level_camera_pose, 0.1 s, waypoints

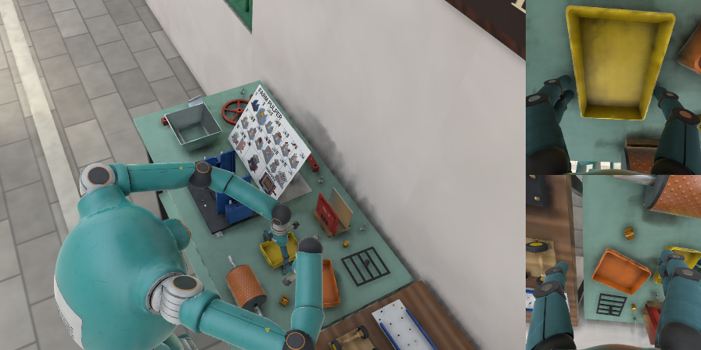R 177 1408 695, 0 100 0, -63 0 78, 126, tips 0 -75 146, 12 74 147, -12 74 147. L 111 1555 914, 0 100 0, 47 0 -88, 116, tips 0 68 146, 12 -66 147, -12 -66 147. Base. Camera 1581, 3 77 63, 100 -4 0
R544852424500600500437500578126t500500500i500500500m500500500 L528889478500600500547500412116t500500500i500500500m500500500 B500500500

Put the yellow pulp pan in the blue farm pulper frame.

L528889478500600500547500412111t500495500i500504500m500504500 B499499500
